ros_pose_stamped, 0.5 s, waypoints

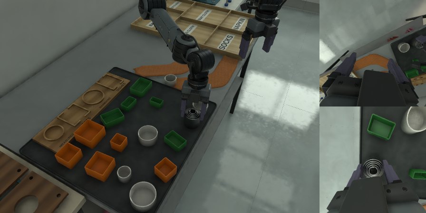R 447 -303 63, 16 -12 -98, -60 -80 0, 59. L 390 -38 231, 0 0 -100, 0 -100 0, 94. Base. Camera 992 -665 744, -65 28 -71, 39 92 0
right_pose: {position: {x: 0.4473, y: -0.3030, z: 0.0629}, orientation: {x: 0.944, y: -0.315, z: 0.094, w: 0.032}}
right_gripper: {position: 0.0589}
left_pose: {position: {x: 0.3901, y: -0.0383, z: 0.2312}, orientation: {x: -1.000, y: 0.000, z: 0.000, w: 0.000}}
left_gripper: {position: 0.0940}
base: {forward: 0.0000, left: 0.0000, turn_left: 0.000}

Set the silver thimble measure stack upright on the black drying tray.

right_pose: {position: {x: 0.4321, y: -0.3585, z: 0.1068}, orientation: {x: 0.939, y: -0.330, z: 0.094, w: 0.033}}
right_gripper: {position: 0.0528}
